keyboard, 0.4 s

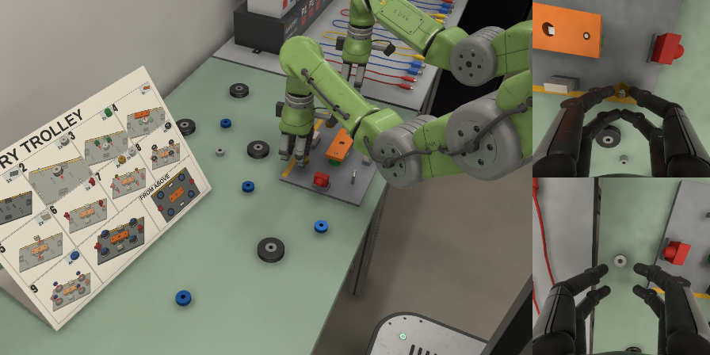R 227 730 1102, -1 100 0, -27 0 -96, 34, tips 18 -25 146, 18 25 146, -18 25 147, -18 -25 147. L 71 747 848, 0 100 0, -32 0 -95, 16, tips 18 16 146, 18 -16 146, -18 -6 143, -18 6 143. Base. Camera 785, 0 69 72, 100 0 0

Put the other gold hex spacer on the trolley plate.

R> x1 L> f9 x15
